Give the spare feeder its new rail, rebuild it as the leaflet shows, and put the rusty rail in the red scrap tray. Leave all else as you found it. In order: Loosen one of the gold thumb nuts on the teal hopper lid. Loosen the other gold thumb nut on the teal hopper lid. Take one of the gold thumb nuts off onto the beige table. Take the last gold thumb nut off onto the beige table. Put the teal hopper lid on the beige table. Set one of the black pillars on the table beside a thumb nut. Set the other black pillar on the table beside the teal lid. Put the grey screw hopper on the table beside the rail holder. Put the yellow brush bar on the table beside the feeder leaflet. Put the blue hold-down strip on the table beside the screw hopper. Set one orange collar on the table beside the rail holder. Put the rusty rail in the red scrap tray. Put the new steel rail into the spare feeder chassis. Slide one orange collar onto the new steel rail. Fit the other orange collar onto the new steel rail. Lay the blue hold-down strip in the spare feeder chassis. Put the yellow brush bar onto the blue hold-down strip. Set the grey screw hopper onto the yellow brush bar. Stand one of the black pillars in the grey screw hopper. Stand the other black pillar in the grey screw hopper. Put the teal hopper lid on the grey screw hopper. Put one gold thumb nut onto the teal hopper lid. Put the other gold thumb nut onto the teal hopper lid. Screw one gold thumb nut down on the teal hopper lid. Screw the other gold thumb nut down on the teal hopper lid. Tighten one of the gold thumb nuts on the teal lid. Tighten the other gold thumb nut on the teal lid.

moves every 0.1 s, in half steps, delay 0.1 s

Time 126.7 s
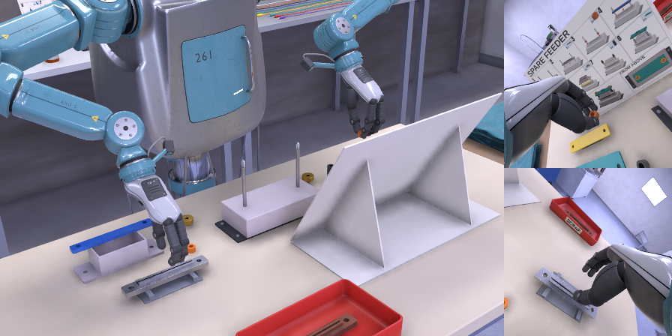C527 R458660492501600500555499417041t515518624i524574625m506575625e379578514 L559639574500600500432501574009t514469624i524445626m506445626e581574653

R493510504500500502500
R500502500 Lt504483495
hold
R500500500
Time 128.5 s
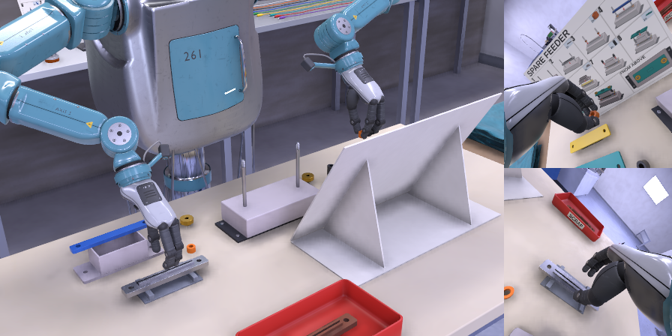C527 R457662492500600501555501417041t515518624i524574625m506575625e376585521 L559639574500600500432500574009t515469624i524445626m506446626e581575653

R552500487500492500500 L527500516500492500500 B491501480
R548500488498492500500 L524500514500492498500 B491501481
R543500489498492500500 L522500513500492498500 B492501482
R537498491500494500500 L522500513500494500500 B493501485
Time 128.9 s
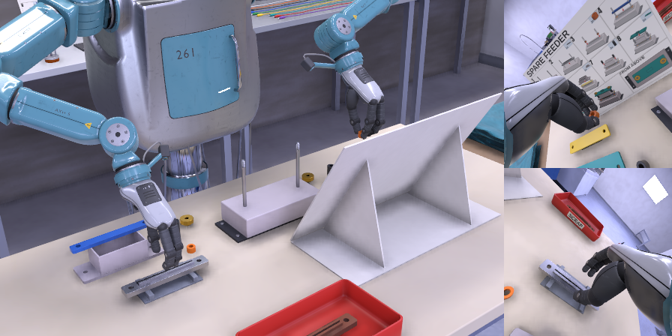C527 R457662492500600500555500417041t515518624i524574625m506575625e375587525 L559639574501600499433501574009t515469624i524445626m506446626e580574653

R531498492500496500500 L517500510500496500500 B495500488
R525500494500496500500 L514500507500496500500 B496500490
R515502494 L507500504 B497500493
R507500496
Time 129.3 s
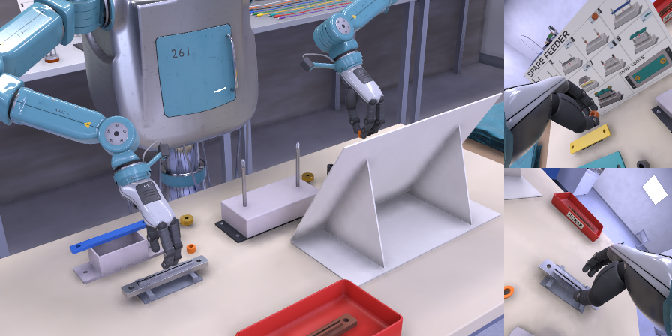C527 R456662492499600500555501416041t515518624i524574625m506575625e375588527 L559639573500600499433501574009t515469624i524445626m506446626e580574653

hold
hold
hold
L500500500
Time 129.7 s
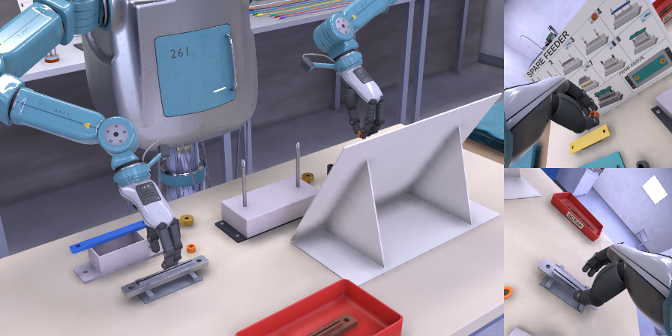C527 R457661492500600500555500416041t515518624i524574625m506575625e376588527 L559639574500600499433501574009t515469624i524445626m506446626e580574653

hold
hold
R502518500500498500500
R504536499500496500500
R504542499
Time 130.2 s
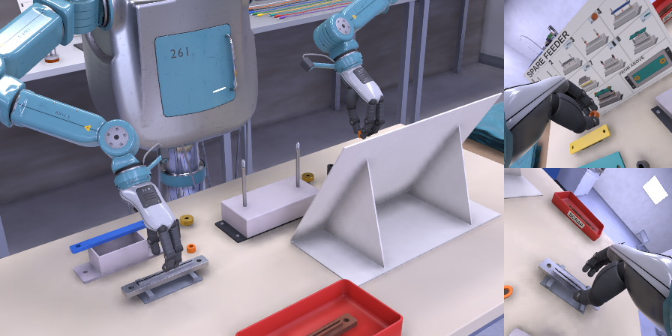C527 R457665492500600500556501417041t515518624i524574625m506575625e377590527 L559639574500600499433501574009t515469624i524445626m506446626e580574653

R500538500
R500528500
R500518500
hold
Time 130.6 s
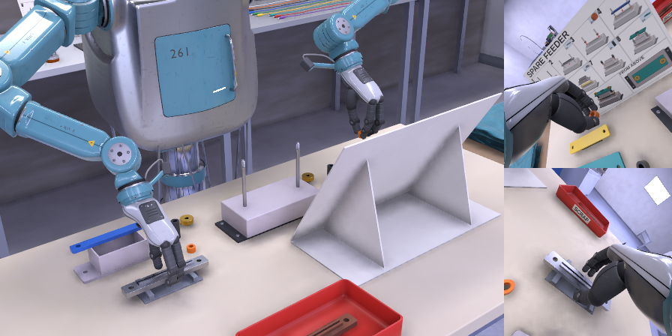C527 R457672492500600500556501417041t515518624i524574625m506575625e378593527 L559639574500600499433501574009t515469624i524445626m506446626e580574653

R500502500
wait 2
Rt500506500i500495500m500495500
hold
Rt500506500i500495500m500495500
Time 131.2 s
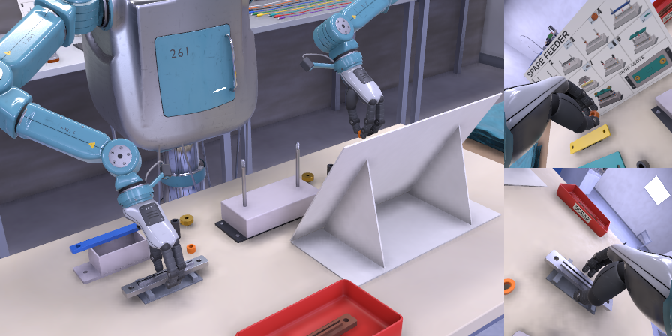C527 R457672492500600500556500417034t515522624i524571625m506572625e378593527 L559639574500600499433501574009t515469624i524445626m506446626e580574653

Rt500505500i500495500m500495500
Rt500504500i500495500m500495500
Rt500504500i500495500m500495500
Rt500504500i500495500m500495500
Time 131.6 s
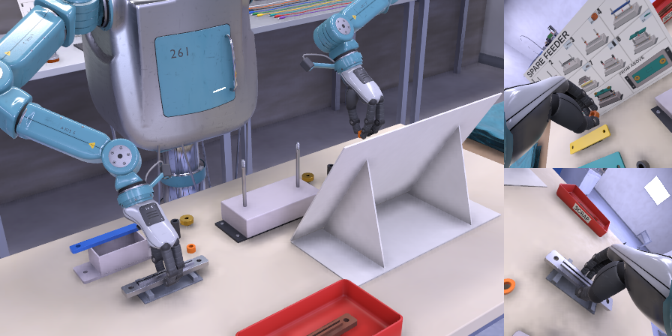C527 R457672492500600500556500417024t515526625i524566625m506566626e378593527 L559639574500600499433501574009t515469624i524445626m506446626e580574653

Rt500499500i500499500m500495500
Rt501510498i499495499m500495498
Rt502521494i498491497m499491496
Rt503530489i498487495m499488494
Ri498487495
R500488500t503529489i498485495m499486494
R500468500
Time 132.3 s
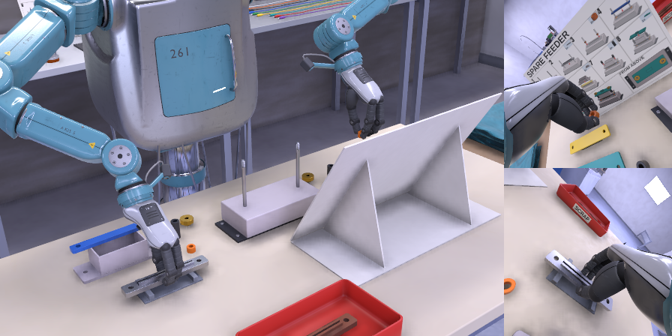C527 R457672492499600500556501417020t515529624i523564625m506564625e378593527 L559639574500600499433501574009t515469624i524445626m506446626e580574653

R505442503
R507418511
R516410529e490462494
R527416549
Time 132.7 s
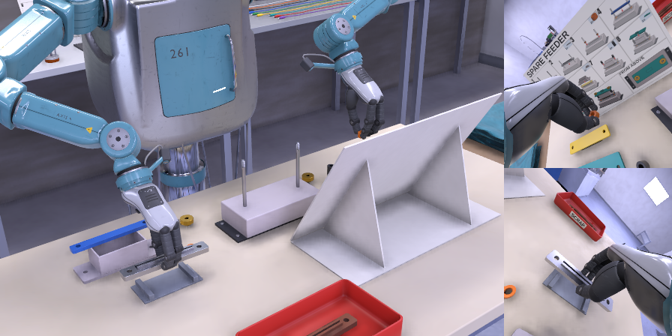C527 R458659494500600500556500417020t515529624i523564625m505564625e375587527 L559639574500600499433501574009t515469624i524445626m506446626e580574653

R535424565500500500500
R539426571
R541430572
R542432574
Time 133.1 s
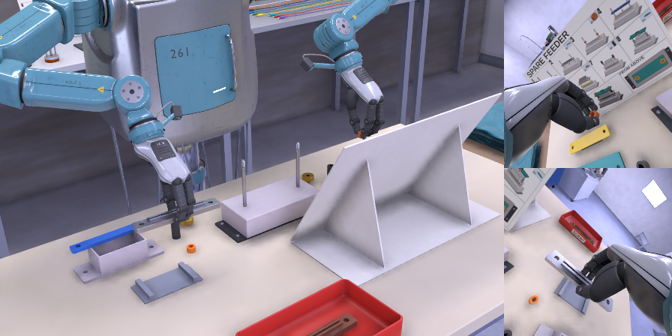C527 R465643507500600500556500417020t515529624i523564625m505564625e379584524 L559639574500600499433501574009t515469624i524445626m506446626e580574653

R548442574
R561456575e581492477
R573474574e600498481
R578488573t502528489m500486494e611506488
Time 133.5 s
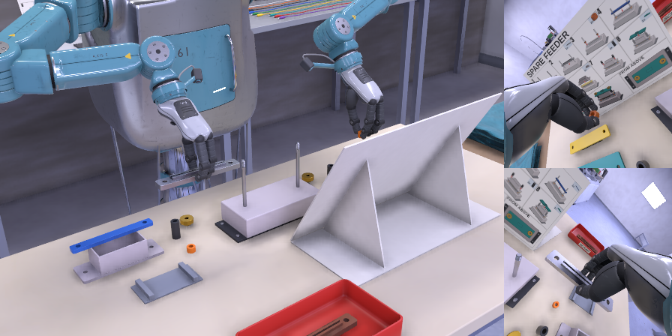C527 R477632523500600500556500417020t515529624i523564625m505564625e396583520 L559639574500600499433501574009t515469624i524445626m506446626e580574653

R580496572e615510497
R580498572e613512506
R580498570e612512517
R579498568e607510524
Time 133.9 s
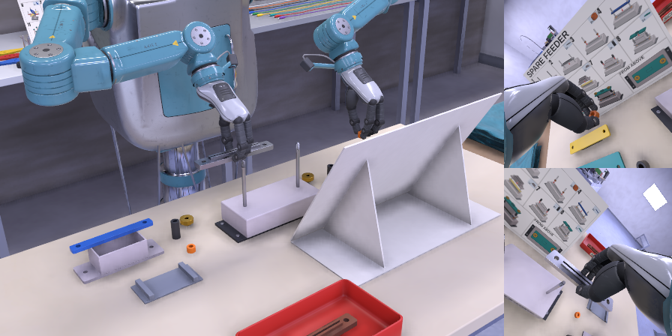C527 R494631538499600500556500417020t515529624i523564625m506564625e420585521 L559639574500600499433501574009t515469624i524445626m506446626e580574653

R569504561e589510527
R551516547e564512525
R530518528e537512517
R511510512e514506507
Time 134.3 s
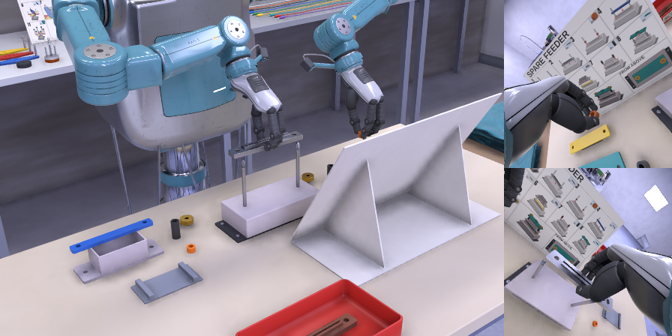C527 R507634550499600500556500417020t515529624i523564625m506564625e435588526 L559639574500600499433501574009t515469624i524445626m506446626e580574653

hold
hold
hold
hold
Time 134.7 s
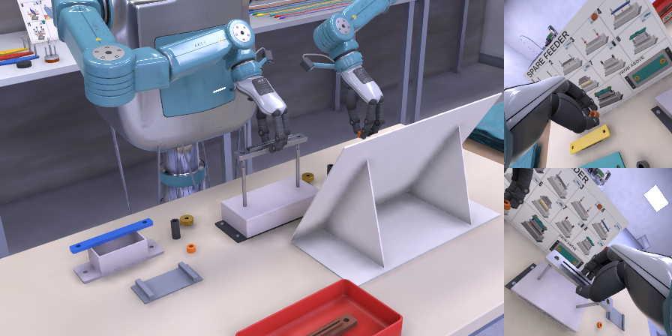C527 R508635551500600500556500417020t515529624i523564625m506564625e435588527 L559639574500600499433501574009t515469624i524445626m506446626e580574653

R500500500500498500500t501528489
R499504502500496500500
R499506502
R498508500
R500510500
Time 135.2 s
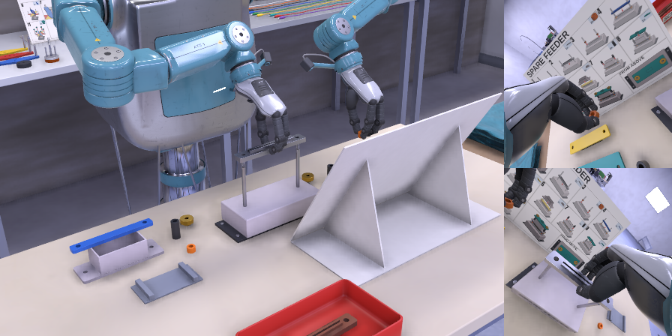C527 R507636551500600500558500418020t514529624i523564625m506564625e435589527 L559639574500600499433501574009t515469624i524445626m506446626e580574653

R500512500
hold
hold
R498502500
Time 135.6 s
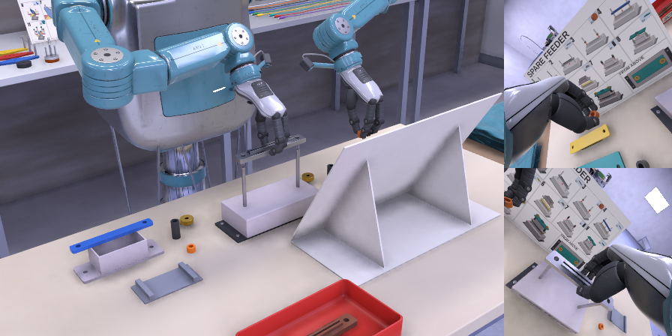C527 R508636551500600500558499418020t514529624i523563625m506564625e435589527 L559639574500600499433501574009t515469624i524445626m506446626e580574653

R498494500 Lt503483495i497511496m499506497
R500494500500502500500
R502492500500504500500
R502498501
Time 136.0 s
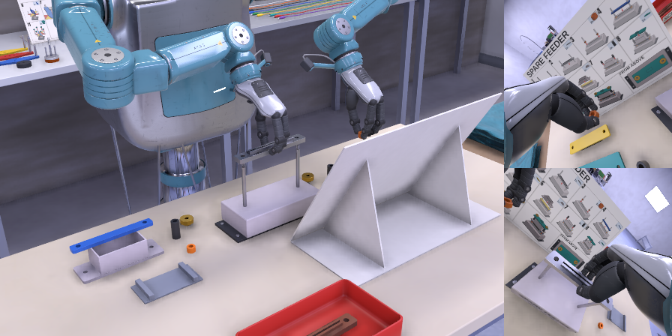C527 R507636551500600500556500417020t514529624i523563625m506564625e435589527 L559639574500600499433501574009t515469624i524445626m506446625e580575653

R502504500
R500510500
R498510500
hold
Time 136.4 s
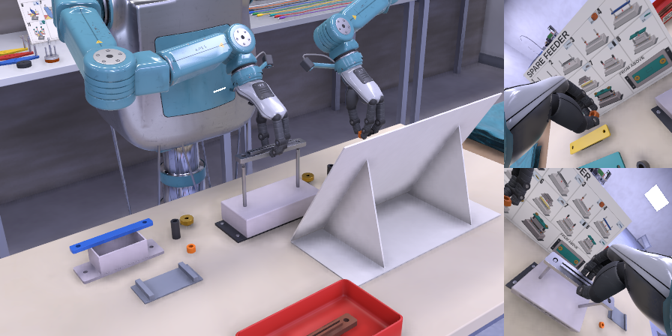C527 R508638551499600500556500417020t514529624i523564625m506564625e435590527 L559639574500600499433501574009t515469624i524445626m506446625e580574653

R500500500
hold
hold
R500522500
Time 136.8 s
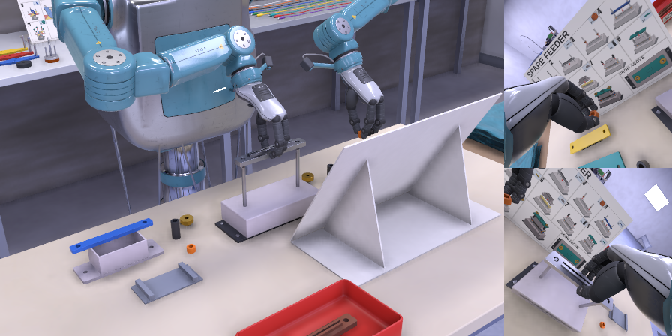C527 R508638551500600500556500417020t514529624i523563625m506564625e435590527 L559639574500600499433501574009t515469624i524445626m506446625e580574653

R500544500
R500554500e495524505 Lt502484495
R500554500e495522505
R500554500e496524507
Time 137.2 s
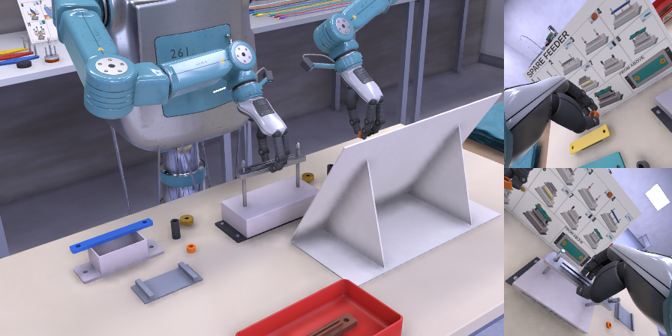C527 R508649551499600500556500417020t514529624i523564625m506564625e434595528 L559639574500600499433501574009t514469624i524445626m506446625e580574653

R500556500e496526507
R500552500e496524509
R500546500t504528490e496522509
R500530500e497514505
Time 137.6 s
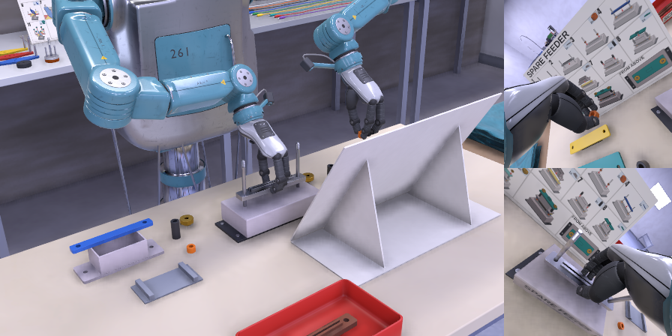C527 R508660551499600500556500417020t514529624i523564625m506564625e434601530 L559639574500600499433501574009t514469624i524445626m506446625e580574653

R500516500e499508502
R500504500e498502500
hold
hold
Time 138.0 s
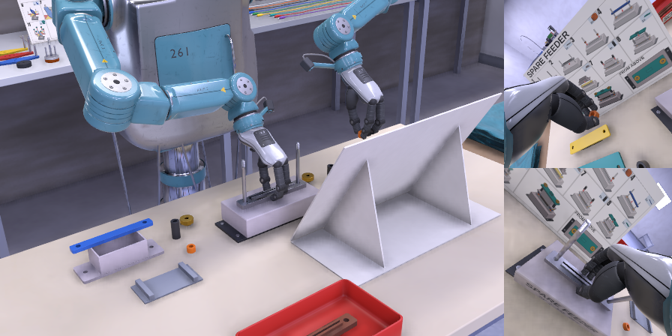C527 R508663551500600500556500417020t515529624i523563625m506564625e434602531 L559639574500600499433501574009t514469624i524445626m506446625e580574653

R500504500t502522493i499489497m500489496
Rt501508498i500496499m500496499
Rt500499500i500501500m500501500
Rt500499500i500502500m500501500
Rt500499500i500502500m500502500
R498498500500500500500t500498500i500503500m500503500
R498472500t500495500i500506500m500506500
